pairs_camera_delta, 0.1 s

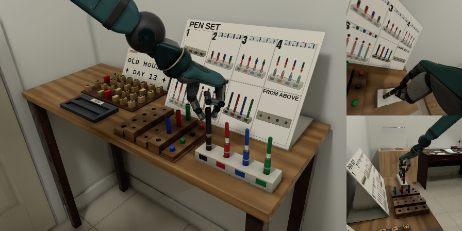R 82 -5 674, 12 86 49, 98 -18 7, 6, tips 15 31 124, 16 59 126, 7 45 64. Camera 1257, -7 -87 -48

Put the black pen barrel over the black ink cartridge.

position x=+0 y=+0 z=+0 grip=-2 thumb thumb_x=-9 thumb_y=+2 thumb_z=+0 index index_x=+9 index_y=-1 index_z=+0 middle middle_x=+0 middle_y=-1 middle_z=+2
